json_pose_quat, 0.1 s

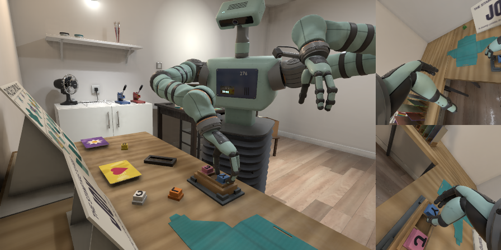R 556 128 52, 0 0 -100, 39 92 0, 32, tips 13 16 105, 18 61 106, 3 61 105. L 440 291 241, 0 0 -100, -90 -43 0, 81, tips 13 10 103, 18 -89 104, 3 -90 105. Base. Camera 992 272 290, -84 -49 -24, -51 86 3
{"right": {"position": [0.556, 0.128, 0.052], "rotation": [0.001, 0.198, 0.980, 0.000], "gripper": 0.032, "thumb": [0.013, 0.016, 0.105], "index": [0.018, 0.061, 0.106], "middle": [0.003, 0.061, 0.105]}, "left": {"position": [0.440, 0.291, 0.241], "rotation": [0.002, 0.847, -0.532, 0.000], "gripper": 0.081, "thumb": [0.013, 0.010, 0.103], "index": [0.018, -0.089, 0.104], "middle": [0.003, -0.090, 0.105]}, "base": [0.000, 0.000, 0.000]}

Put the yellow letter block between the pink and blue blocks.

{"right": {"gripper": 0.037, "thumb": [0.013, 0.013, 0.105], "index": [0.018, 0.064, 0.105], "middle": [0.003, 0.064, 0.105]}, "left": {"position": [0.440, 0.292, 0.241], "rotation": [0.001, 0.847, -0.532, -0.001]}}
